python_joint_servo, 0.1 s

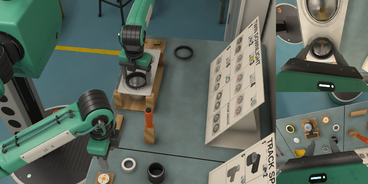R joints 91 76 -72 106 96 -107 -149, 501 -472 1033, 0 1 -100, 0 100 1, 50. L joints 82 14 -83 104 -96 97 -11, 491 -42 904, 0 0 -100, 98 -17 0, 86. Torso joints 561. Base. Camera 738 -957 1868, -18 65 -74, 98 19 -6
right.servo_j([1.589, 1.329, -1.264, 1.849, 1.669, -1.876, -2.605])
right.gripper.move(0.050)
left.servo_j([1.438, 0.242, -1.445, 1.808, -1.676, 1.692, -0.194])
left.gripper.move(0.086)
torso.move(0.561)
base.move(0.000, 0.000, 0.000)

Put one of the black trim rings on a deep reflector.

left.servo_j([1.435, 0.242, -1.447, 1.806, -1.679, 1.690, -0.196])
left.gripper.move(0.080)
